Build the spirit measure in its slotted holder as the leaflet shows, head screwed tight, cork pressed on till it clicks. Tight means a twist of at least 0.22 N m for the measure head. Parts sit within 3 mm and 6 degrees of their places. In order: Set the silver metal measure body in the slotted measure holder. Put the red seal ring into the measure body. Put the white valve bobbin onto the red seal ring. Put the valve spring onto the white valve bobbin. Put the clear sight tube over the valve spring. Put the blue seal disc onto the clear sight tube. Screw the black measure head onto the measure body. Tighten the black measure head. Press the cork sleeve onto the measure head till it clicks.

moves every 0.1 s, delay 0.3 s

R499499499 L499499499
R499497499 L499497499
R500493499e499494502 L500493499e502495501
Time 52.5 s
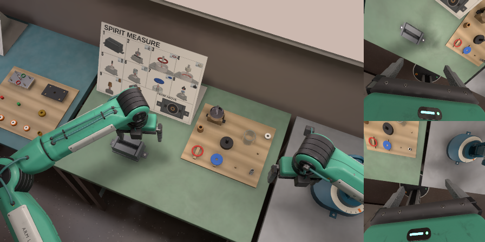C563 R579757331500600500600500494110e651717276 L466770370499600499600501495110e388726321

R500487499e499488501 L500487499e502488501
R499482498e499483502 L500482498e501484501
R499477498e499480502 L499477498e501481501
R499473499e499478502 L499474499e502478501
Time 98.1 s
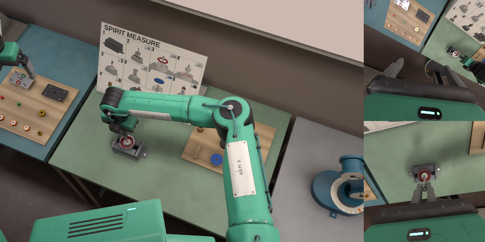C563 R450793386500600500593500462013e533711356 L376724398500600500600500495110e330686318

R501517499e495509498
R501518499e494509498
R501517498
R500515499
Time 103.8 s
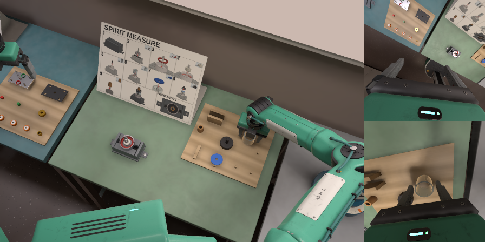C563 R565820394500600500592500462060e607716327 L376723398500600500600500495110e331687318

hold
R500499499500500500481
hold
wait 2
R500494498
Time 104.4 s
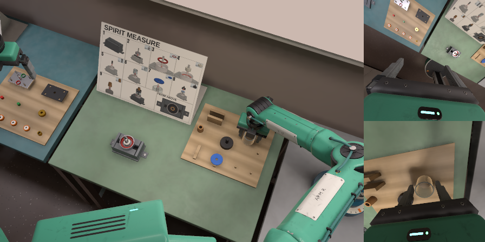C563 R564820394500600500592500462045e606716327 L376723398500600500600500495110e331687318

R500486498500500500494e501491500
R497474499e501485502
R491464498
R481460497
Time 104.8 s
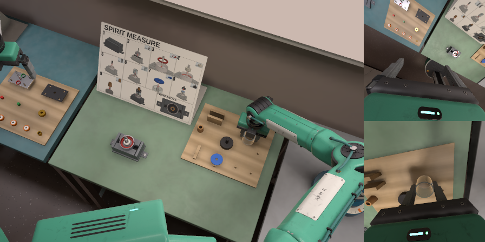C563 R564818394500600500592500462045e607714327 L377723398500600500600500495110e330687318

R468462497
R458468497
R452475497
R449481496
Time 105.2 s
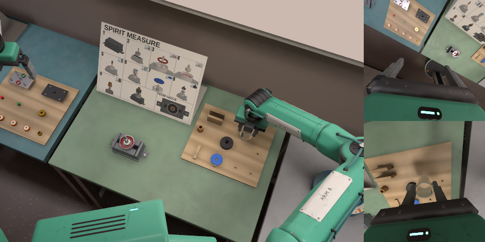C563 R556803393500600500592500462045e608707328 L377723398500600500600500495110e330687318

R448485495e475495522
R448487496e470496524
R447489496e469498523
R446492495e466501523
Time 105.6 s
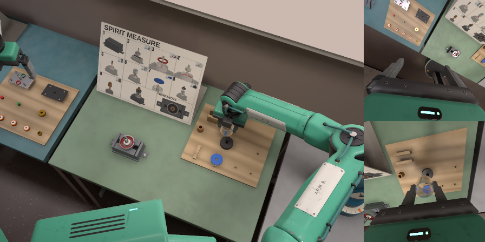C563 R535794392500600500592500462045e599703335 L376724398500600500600500495110e330687318

R447495495e463502523
R447494496
R447495496
R446496495
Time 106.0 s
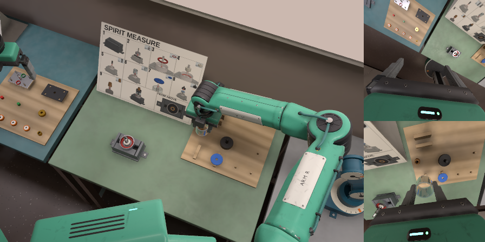C563 R512791390500600500592500462045e586702344 L376723398500600500600500495110e330686318

R446497495
R447498495
R447498496
R447499496
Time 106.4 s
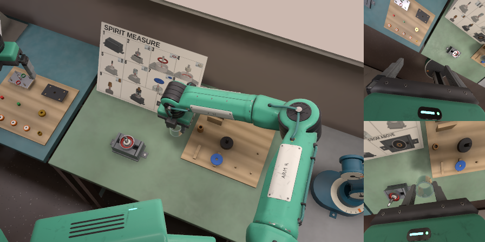C563 R487790389500600500592500461045e569704352 L376724398500600500600500495110e330687318

R447500495
R450501495
R456501496
R466500497
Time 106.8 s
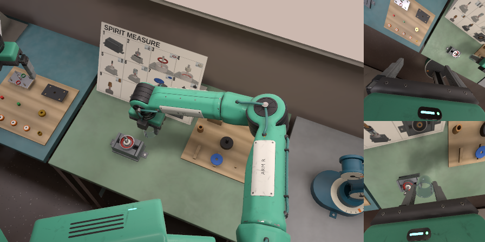C563 R467790387500600500592500461045e549706356 L376724398500600500600500495110e330686318

R477500497
R488500498
R496499499
R500499499
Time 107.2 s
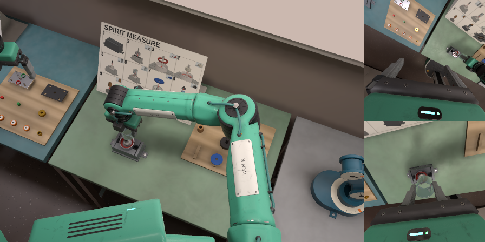C563 R451791386500600500592500461045e535709356 L376724398500600500600500495110e331686319

hold
hold
R501501498
R501504498
R501506498
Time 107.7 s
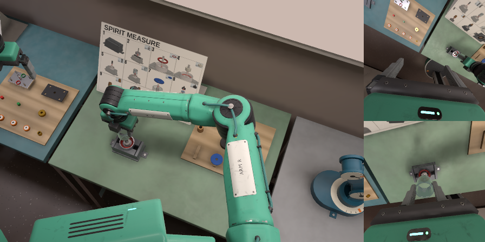C563 R450791386500600500592500462045e534709356 L376724398500600500600500495110e331686319

R501508499
R501512499
R501516499
R501520499e493511498
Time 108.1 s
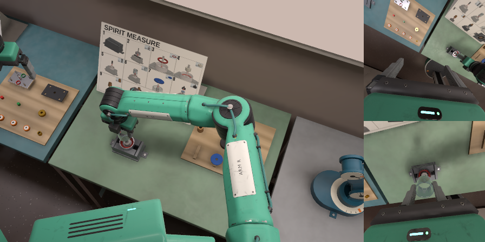C563 R450793386500600500592500462045e533711356 L376724398500600500600500495110e331686318

R501521499e492512498
R500519499e494512497
R501517498e495513497
R501512498e495509498
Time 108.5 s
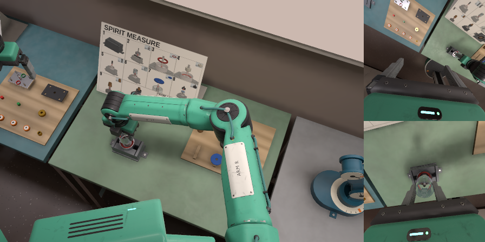C563 R450801386500600500592500462045e531715355 L376724398500600500600500495110e331686319

R501507499
R501503499
hold
hold
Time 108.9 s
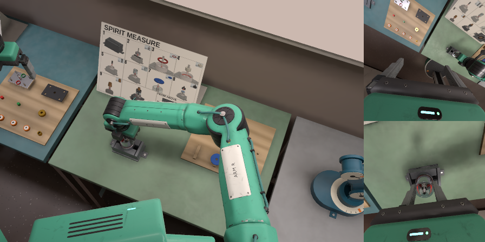C563 R450807386500600500592500462045e530718355 L376724398500600500600500495110e331686318

hold
hold
R501499499500500500515
hold
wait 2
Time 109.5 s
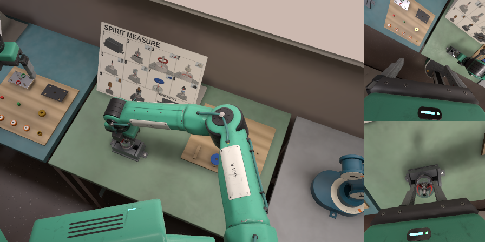C563 R450808386500600500592500462049e530718355 L376724398500600500600500495110e331686319

R501497499
R501487499
R503475498
R510466497
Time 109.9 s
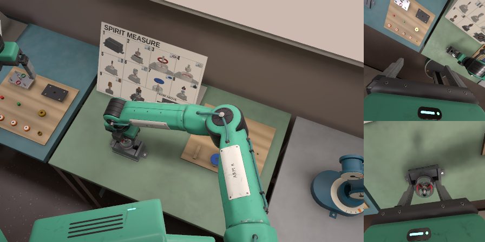C563 R450808386500600500592500462060e530718355 L376724398500600500600500495110e331686319

R520464496
R537478494
R549496491
R556507490
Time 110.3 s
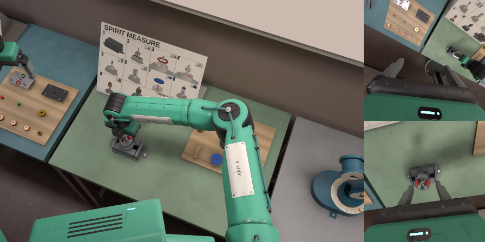C563 R455794385500600501592500462060e537711356 L376724398500600500600500495110e331686319

R556510490
R556510489
R555510489
R555510489
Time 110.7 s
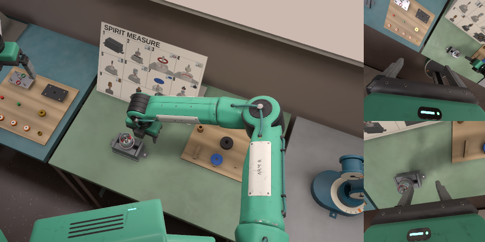C563 R478797382500600501592500462060e557708354 L377724398500600500600500495110e331686319

R556510490e543497483
R556509490
R556508490
R555509490
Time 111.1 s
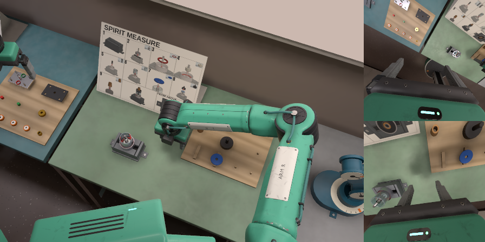C563 R498801378500600500592500462060e577708348 L376724398500600500600500495110e330687318

R554510490
R548512491
R540514493
R525515495
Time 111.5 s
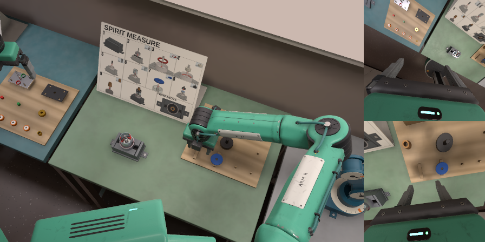C563 R521805375500600500592500462060e595708338 L376724398500600500600500495110e330687318

R512514497e502503498
R503508498e497502502
hold
R500499499
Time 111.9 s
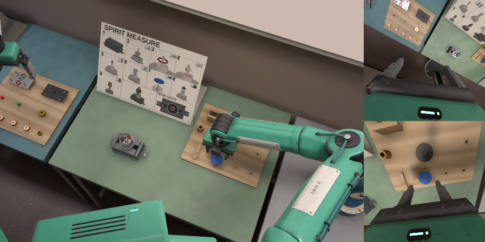C563 R533812373500600500592500462060e602709333 L377723398500600500600500495110e330687318

hold
R501501499
R500509499
R500519499
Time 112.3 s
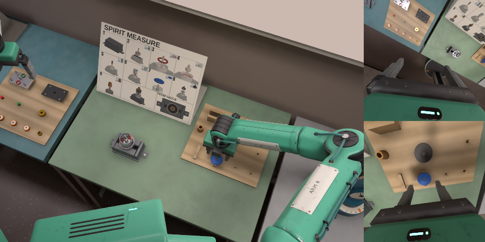C563 R533812373500600500592500462060e602709333 L376724398500600500600500495110e330686318

R500523499
R501521500
R501516499
R501510499
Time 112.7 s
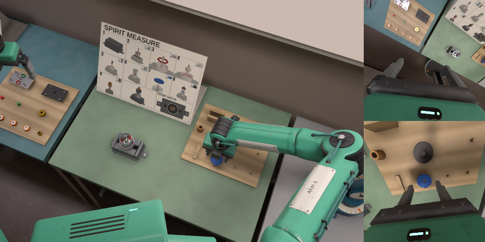C563 R533819373500600500592500462060e600713334 L376724398500600500600500495110e330686318

R500504498
hold
hold
hold
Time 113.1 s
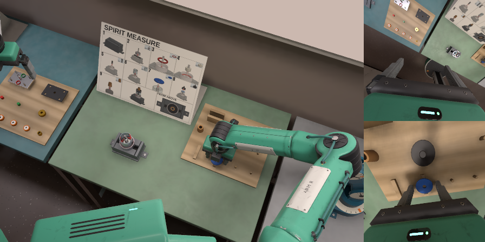C563 R533824373500600500592500462060e599716334 L376724398500600500600500495110e330686318

R501500499500500500480
hold
R500499499
hold
R500494499
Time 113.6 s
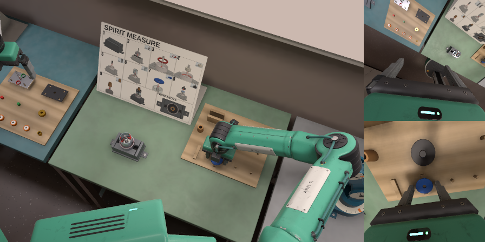C563 R533824373500600500592500462045e599716334 L376724398500600500600500495110e330686318

R501486499500500500492
R498475500
R494465500
R485460502e497480506
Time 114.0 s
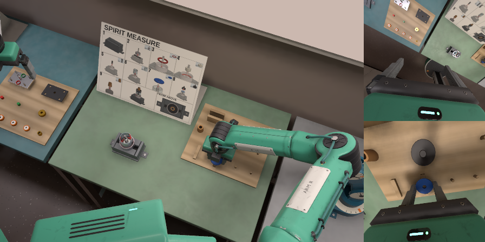C563 R533823373500600500592500462045e599715334 L376724398500600500600500495110e330686318

R476460503e489479512
R466464504
R459469506
R455476506
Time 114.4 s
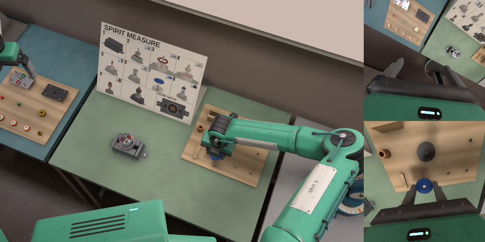C563 R527806374500600500592500461045e599707336 L377723398500600500600500495110e330687318

R453481507
R452485507
R451488507
R450492507e455502520
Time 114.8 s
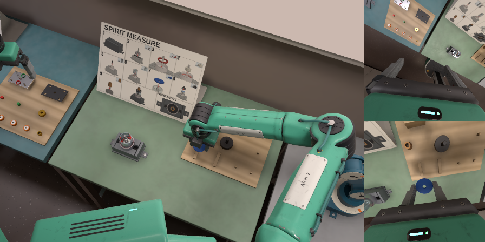C563 R511796376500600500592500462045e586703344 L376724398500600500600500495110e330687318

R449495507e453503518
R450497507e454504515
R450499507
R450501507
